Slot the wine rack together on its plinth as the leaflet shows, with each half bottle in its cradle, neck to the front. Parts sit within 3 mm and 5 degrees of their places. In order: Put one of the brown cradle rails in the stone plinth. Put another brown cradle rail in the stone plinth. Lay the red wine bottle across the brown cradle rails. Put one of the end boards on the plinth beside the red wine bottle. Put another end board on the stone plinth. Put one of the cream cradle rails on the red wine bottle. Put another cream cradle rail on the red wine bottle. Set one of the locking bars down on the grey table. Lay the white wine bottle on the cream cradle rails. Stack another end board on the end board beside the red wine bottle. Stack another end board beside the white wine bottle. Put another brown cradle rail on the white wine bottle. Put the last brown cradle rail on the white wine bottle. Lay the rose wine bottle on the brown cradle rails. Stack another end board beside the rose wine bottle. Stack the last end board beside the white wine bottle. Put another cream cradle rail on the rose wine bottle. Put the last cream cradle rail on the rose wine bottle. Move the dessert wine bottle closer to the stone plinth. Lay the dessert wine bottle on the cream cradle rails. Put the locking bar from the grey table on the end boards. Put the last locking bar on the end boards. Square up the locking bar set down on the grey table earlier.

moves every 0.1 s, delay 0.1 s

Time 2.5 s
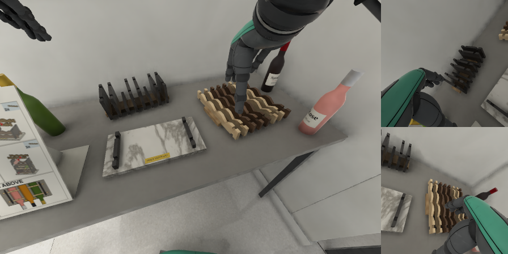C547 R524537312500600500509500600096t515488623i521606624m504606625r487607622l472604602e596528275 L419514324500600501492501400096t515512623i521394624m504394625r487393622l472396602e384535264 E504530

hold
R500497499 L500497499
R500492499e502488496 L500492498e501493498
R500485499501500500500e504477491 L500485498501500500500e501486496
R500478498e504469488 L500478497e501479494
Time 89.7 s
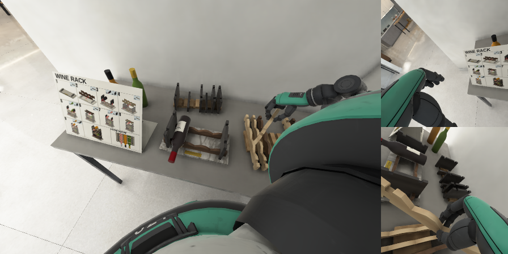C553 R585598340498600501428498569008t515535624i523558625m506558626r490543556l478542551e613563244 L369518294500600501544501410096t515512623i521394624m504394625r487393622l472396602e379537222 E473550

R458485505500519499500
R458488506500519500500
R457493506500519500500
R457498506500520500500
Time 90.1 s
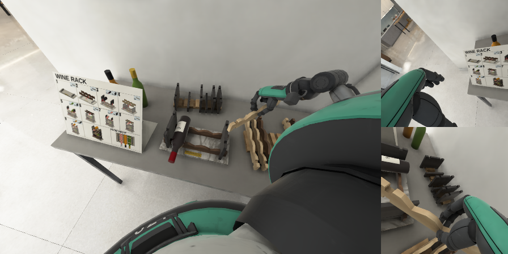C553 R568593343498600501449498586008t515535624i523558625m506558626r490543556l478542551e612566246 L369518294500600501544501410096t515512623i521394624m504394625r487393622l472396602e379537221 E473550

R456502505499520499500
R455506506499519499500
R454509506500519499500
R455510506500519500500
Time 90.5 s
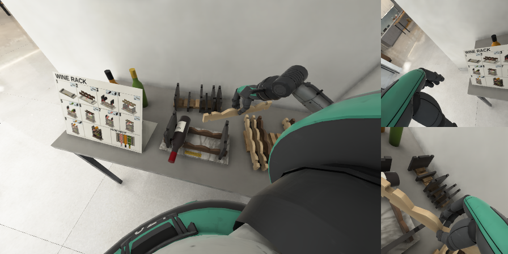C553 R549594345500600500474500596008t515535624i523558625m506558626r490543556l478542551e613564259 L369518294500600501544501410096t515512623i521394624m504394625r487393622l472396602e379537221 E473550

R461508505501517500500
R468507505501514500500
R473508504500513500500e484496541
R471509504499514500500e468527531
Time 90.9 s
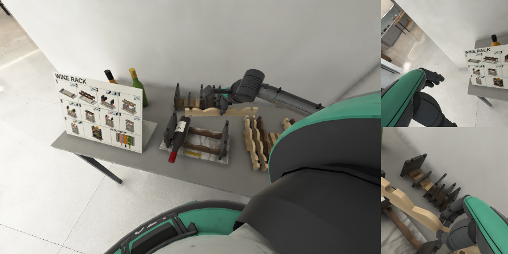C553 R533598347500600500496500600008t515535624i523558625m506558626r490543556l478542551e611557281 L369518294500600501544501410096t515512623i521394624m504394625r487393622l472396602e379537221 E473550

R463510503499515500500t500510497m500494497e454544528
R460509503500514500500e450541525
R465507503500512499500e455531519
R476505501500508500500
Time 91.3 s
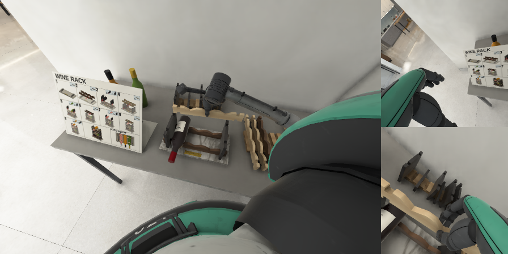C553 R519602349500600499517501598008t515535624i523558625m506558625r490543556l478542551e595570294 L369518294500600501544501410096t515512623i521394624m504394625r487393622l472396602e379537221 E473550

R489502500
hold
R501499500
R500499500500500500500
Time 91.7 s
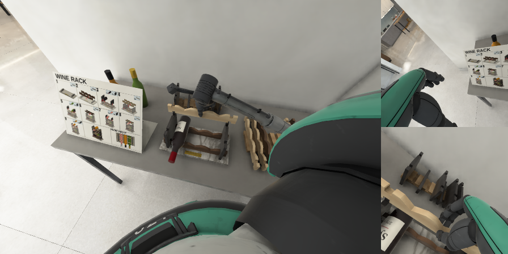C553 R515603350500600499522501597008t515535624i523558625m506558625r490543556l478542551e587576297 L369518294500600501544501410096t515512623i521394624m504394625r487393622l472396602e379537222 E473550

hold
hold
R498505499500500501500
R497510498500499502500
